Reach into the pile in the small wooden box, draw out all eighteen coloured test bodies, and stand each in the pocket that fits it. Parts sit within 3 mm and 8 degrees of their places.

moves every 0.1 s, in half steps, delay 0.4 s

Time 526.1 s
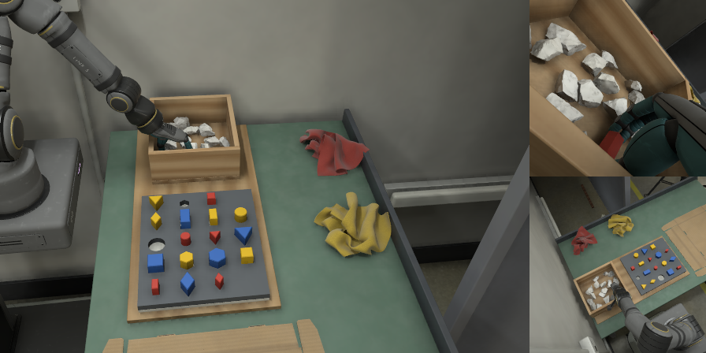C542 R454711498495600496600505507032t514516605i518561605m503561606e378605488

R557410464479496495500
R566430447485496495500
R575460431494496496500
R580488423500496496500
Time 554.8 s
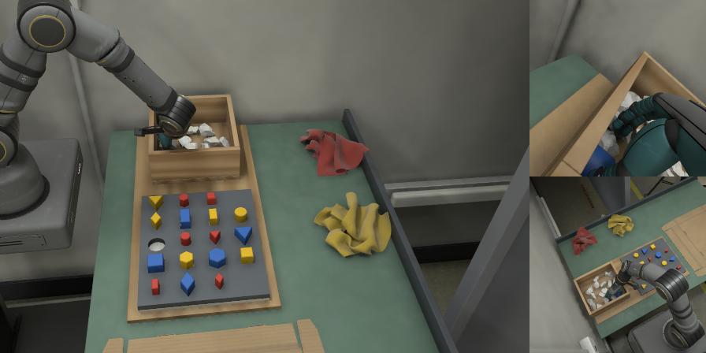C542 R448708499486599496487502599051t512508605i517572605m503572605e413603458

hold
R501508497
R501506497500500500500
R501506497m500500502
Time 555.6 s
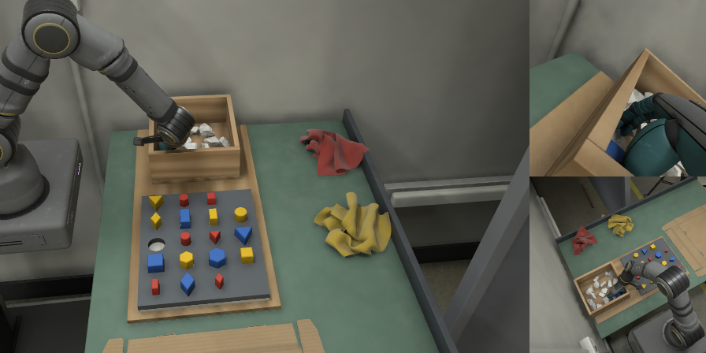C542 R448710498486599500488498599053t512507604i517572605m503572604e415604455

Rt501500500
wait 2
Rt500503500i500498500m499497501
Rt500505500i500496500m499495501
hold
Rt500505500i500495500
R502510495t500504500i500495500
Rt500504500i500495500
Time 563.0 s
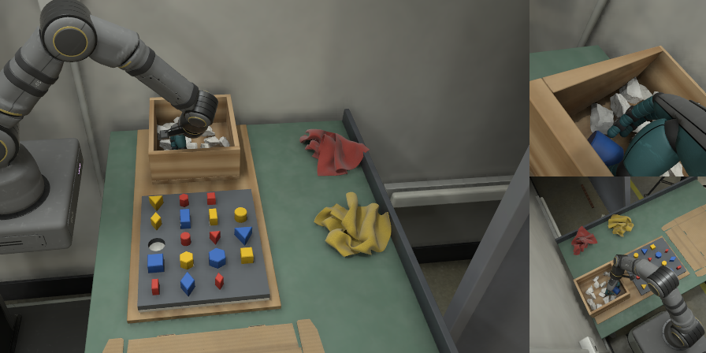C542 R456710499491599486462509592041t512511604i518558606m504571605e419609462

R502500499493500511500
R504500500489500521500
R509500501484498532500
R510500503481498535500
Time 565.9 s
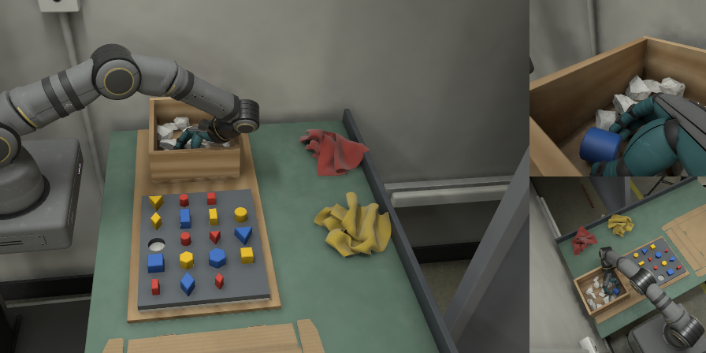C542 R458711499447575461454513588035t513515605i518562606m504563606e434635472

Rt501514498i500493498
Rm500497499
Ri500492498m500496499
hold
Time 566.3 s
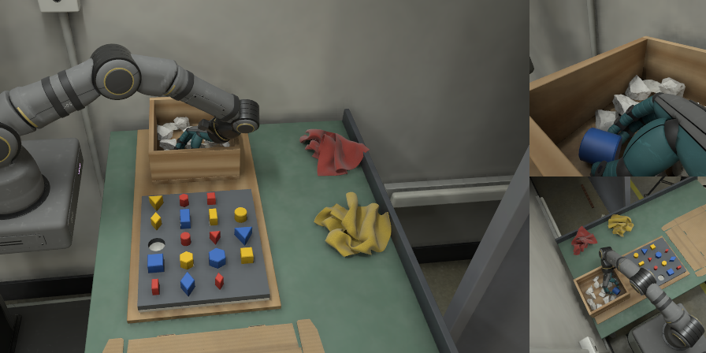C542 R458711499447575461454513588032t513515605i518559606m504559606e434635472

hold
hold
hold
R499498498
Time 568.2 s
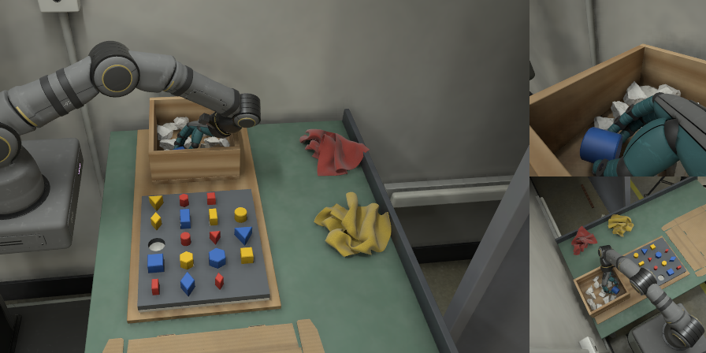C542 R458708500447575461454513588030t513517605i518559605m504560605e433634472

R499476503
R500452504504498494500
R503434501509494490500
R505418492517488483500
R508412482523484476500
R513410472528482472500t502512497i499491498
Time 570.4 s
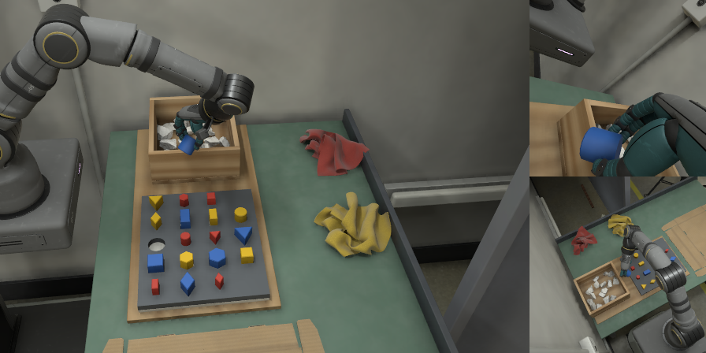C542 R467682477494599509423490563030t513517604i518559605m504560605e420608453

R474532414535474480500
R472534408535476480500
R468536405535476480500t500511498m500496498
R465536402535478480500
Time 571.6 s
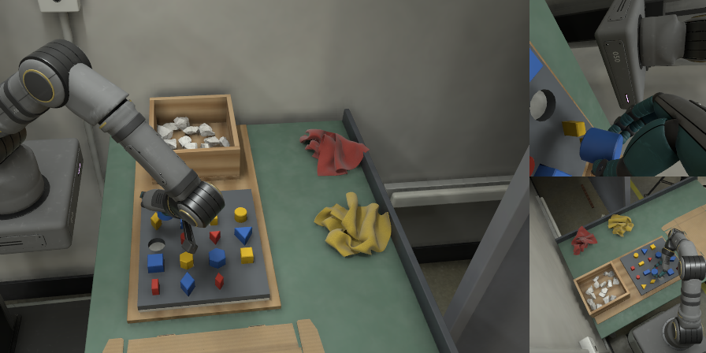C542 R456696438509577563403492523030t513517604i518559605m503559605e423613430

R499512498
hold
hold
R500500500
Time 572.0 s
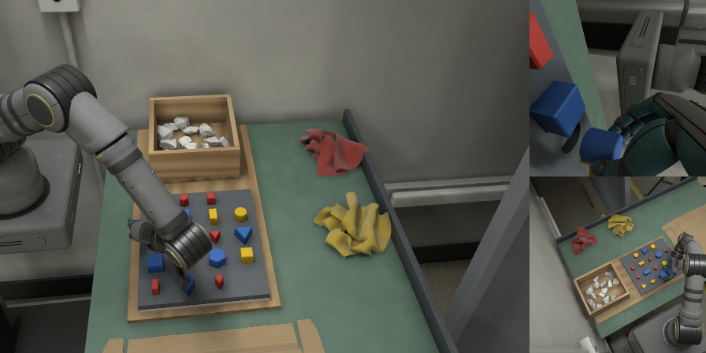C542 R453703430509568572402495517030t513517604i518559605m503559605e425619423

hold
hold
hold
R500504500
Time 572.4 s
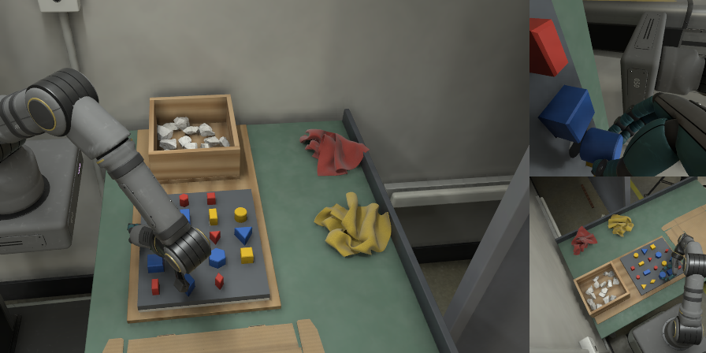C542 R452705429509568573401495516030t513517604i518559605m503559605e426620423

R501508502497500499500
R501512502496500500500
R499514503
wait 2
R500502500
hold
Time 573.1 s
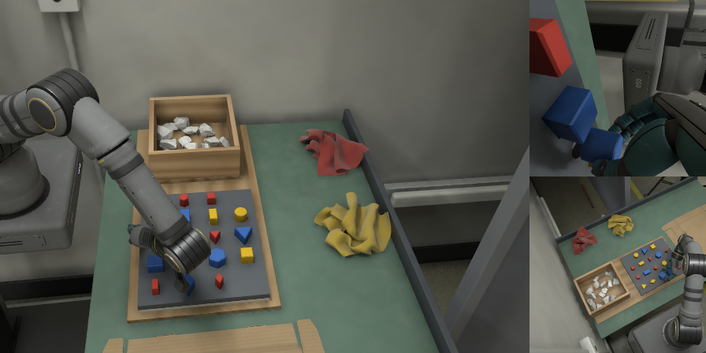C542 R452706429509569572401496517030t513517604i518559605m503559605e426620423

hold
R500500500
hold
R501500502
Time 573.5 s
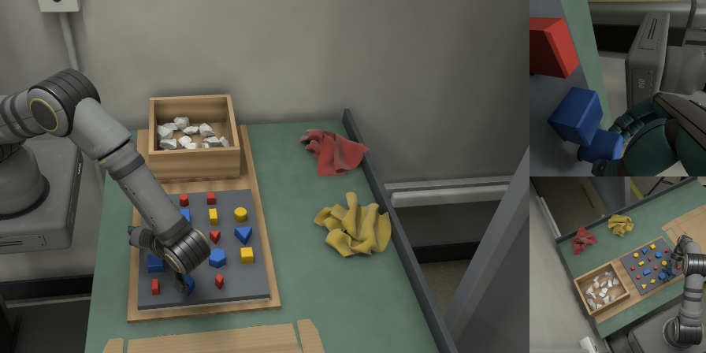C542 R452707430509569571401496517030t513517604i518559605m503559605e426620423

R501500502
Rt499512498m501497500
hold
R500500500
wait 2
R500500500497500499500
R502502499
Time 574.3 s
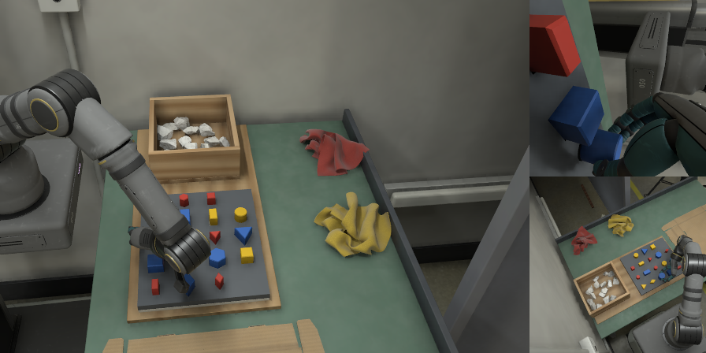C542 R452708430509569571401496517030t512517604i518559605m504560605e426620423

R501506497
R501510497t502512498
R501512497
R500512500
R500512500e507506506
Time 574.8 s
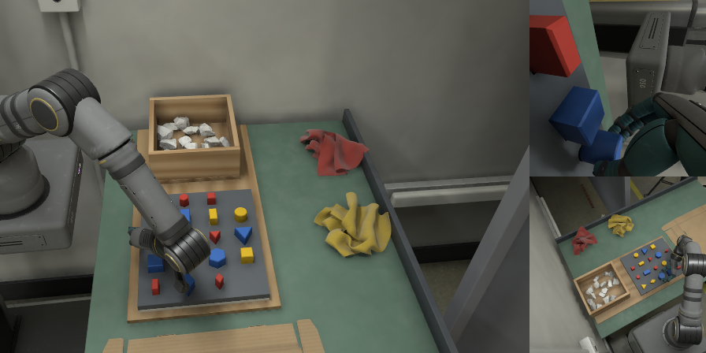C542 R452708430509570571401496517030t512517604i518559605m504560605e426620423

R499510498
R499508498
hold
hold
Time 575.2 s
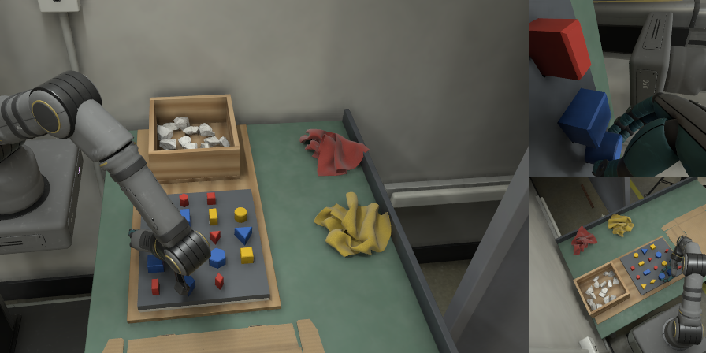C542 R452709430509570571401496517030t512517604i518559605m504560605e427621423

hold
hold
Rt501506499i500496499m500498499
Rt500501500i500501500m500500501
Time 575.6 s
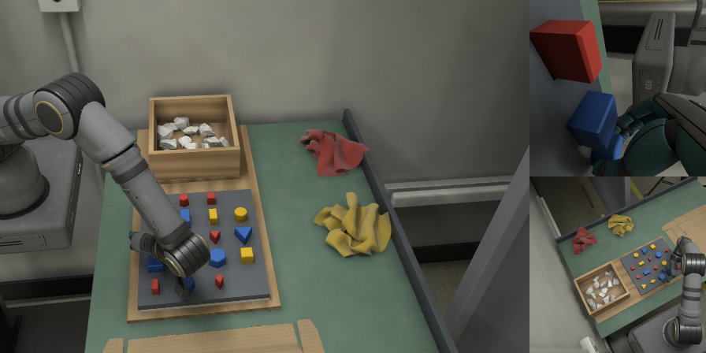C542 R452711429509570571401497517030t512517605i518559605m504560605e428622424

Rt500499500m500501500
Rt500499500i500502500m500502500
Rt500498500i500502500m500503500
Rt500497500i500503500m500503500
Rt500492500i500509500m500508500
Rt501494500
Rt501496500
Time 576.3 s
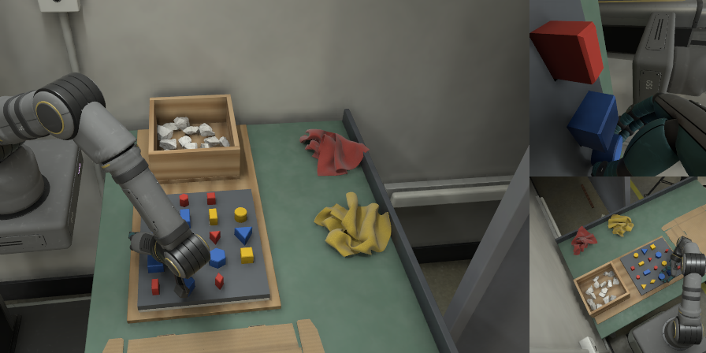C542 R452711429509570571401497517033t512515605i518560605m504561606e428622424

Rt501499500i500502500m499502500
hold
hold
hold
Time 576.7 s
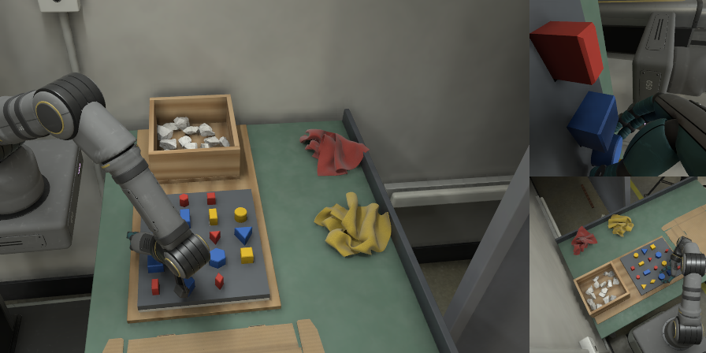C542 R452711429509570571401497517046t512509605i518568606m504568606e428622424

hold
R500492500t500501500
R499482498
R499466498
R500456496
R501450497
R501450497
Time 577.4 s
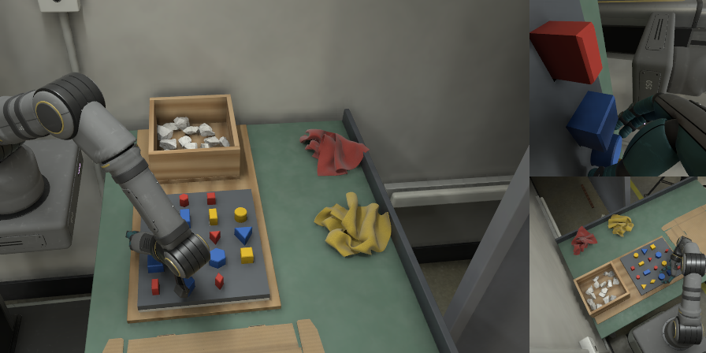C542 R452711429509570571401497517048t513509605i518570605m503570606e428622424

R500464500
R500478500500500500500
hold
hold
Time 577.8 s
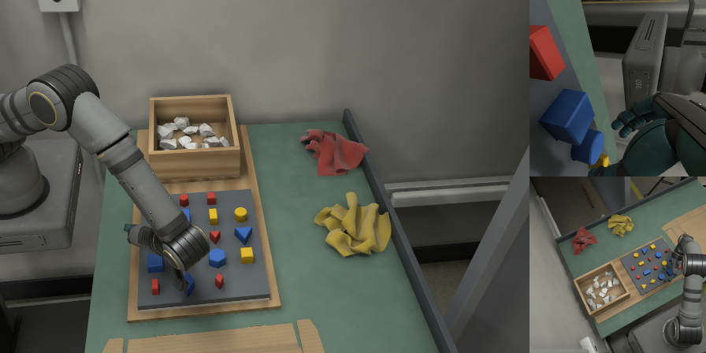C542 R452704429510570570401497517048t513509605i518570605m503570606e426619425

hold
hold
R502484499494506502500t500494500i500506500m500506500
R504468499491510504500t500488500i500511500m500511500
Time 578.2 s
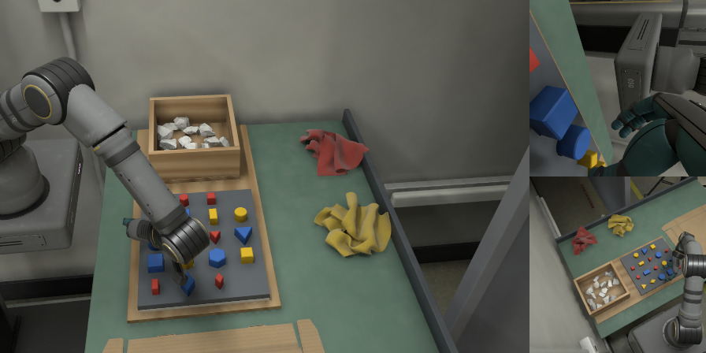C542 R452701429510570570401497517048t513509605i518570605m503570606e424616425

R506446498481518507500t500484499i500516499m500516499
R505430496476526511500t500485498m500515499
R507418495473530512500
R507412495471532513500i500504499
R507408495471532513500
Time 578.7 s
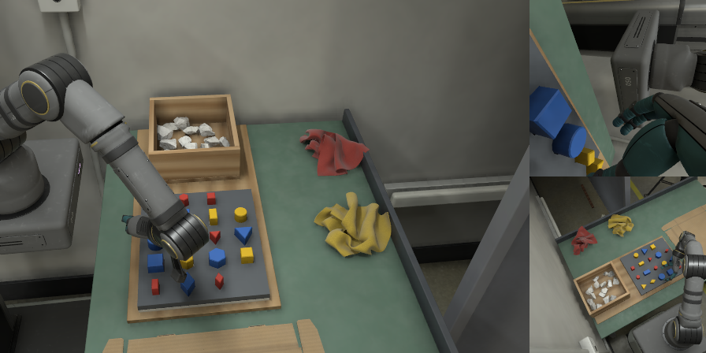C542 R452698429511572568402496520063t513502605i518577606m503577606e423615426

R506406498471530513500t500499500
R506416498475528512500i500501500
R506434500479522508500
R506460500487514505500
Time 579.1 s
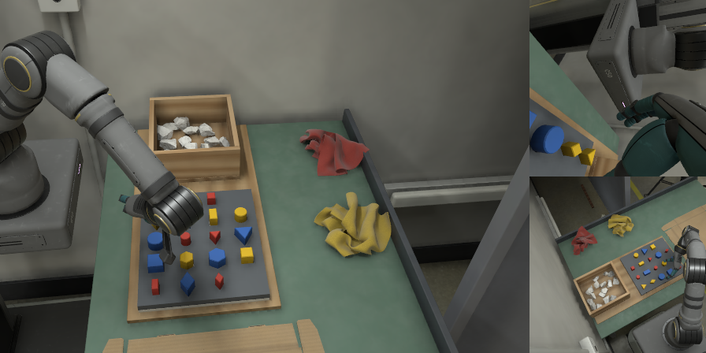C542 R453688427515581557406495533081t513490603i518587605m503589605e417607430

hold
R503492501
hold
hold
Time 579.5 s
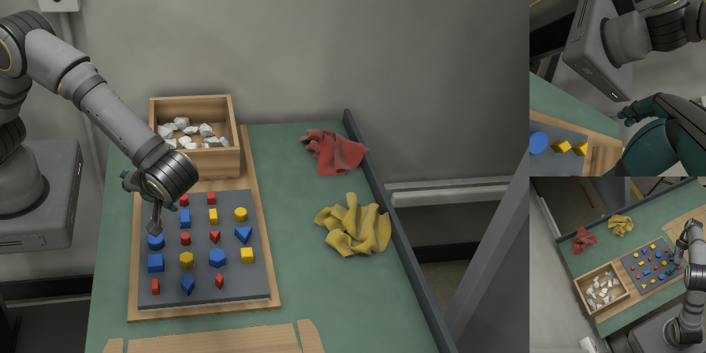C542 R454675427518589541412495548081t513489603i518589604m503590605e411601434

hold
hold
hold
hold
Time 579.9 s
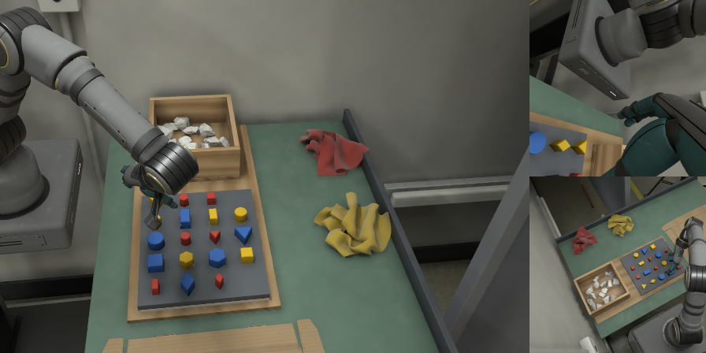C542 R455673427518591538414496551081t513489603i518589604m503590605e409600435

hold
hold
hold
hold
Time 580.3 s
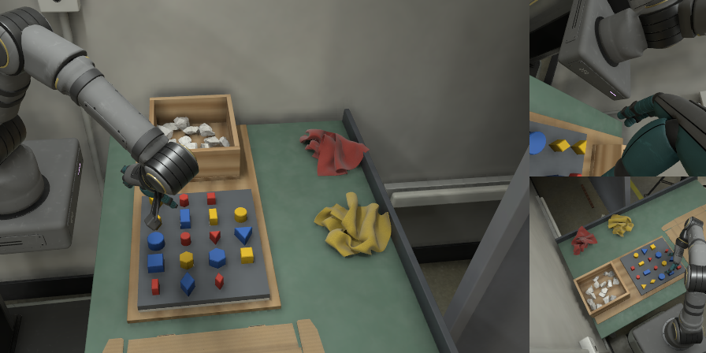C542 R455673427518591538414496551081t513489603i518589604m503590605e409600435

hold
hold
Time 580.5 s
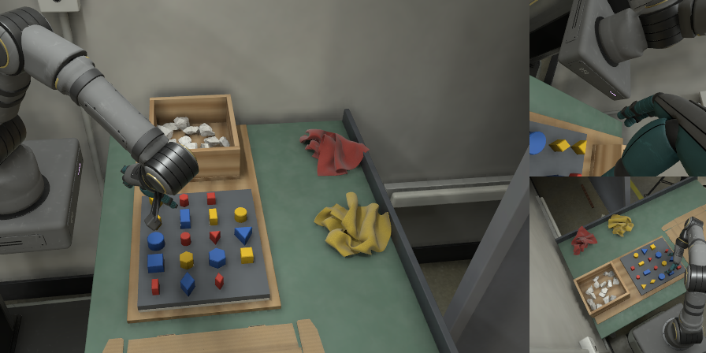C542 R455673427518591538414496551081t513489603i518589604m503590605e409600435

hold
hold
hold
hold
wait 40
done
